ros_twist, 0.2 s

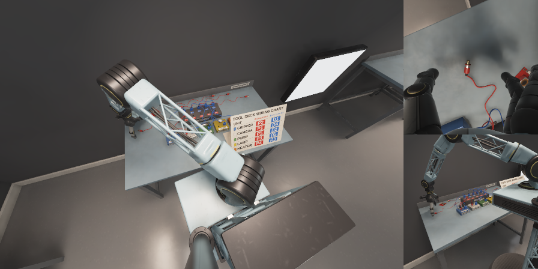R 775 397 913, 16 -2 -99, 85 -51 15, 145, tips 0 -86 176, 30 125 157, 0 82 178, -30 125 157. Camera 4 176 1791, 49 -21 -85, -39 -92 0

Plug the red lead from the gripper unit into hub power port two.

twist: {linear: {x: -0.013, y: 0.006, z: 0.015}, angular: {x: 0.26, y: -0.27, z: -0.12}}
gripper: {position: 0.127}
thumb: {thumb_x: 0.000, thumb_y: 0.034, thumb_z: -0.001}
index: {index_x: 0.000, index_y: 0.000, index_z: 0.000}
middle: {middle_x: 0.000, middle_y: -0.033, middle_z: 0.001}
ring: {ring_x: 0.000, ring_y: 0.000, ring_z: 0.000}
